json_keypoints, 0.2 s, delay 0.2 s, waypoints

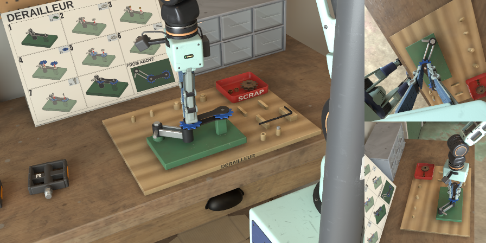R 438 117 993, 0 0 -100, 98 -19 0, 15. Base. Camera -425 452 1555, 79 -29 -53, -40 -91 -9
{"arm": {"points": [437.6, 116.8, 1112.7, 420.7, 120.4, 992.7, 454.5, 113.7, 992.7]}, "base": [0.0, 0.0, 0.000]}

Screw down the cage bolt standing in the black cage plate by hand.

{"arm": {"points": [437.4, 117.2, 1112.6, 427.4, 117.5, 992.6, 447.4, 117.3, 992.7]}, "base": [0.0, -0.1, 0.000]}
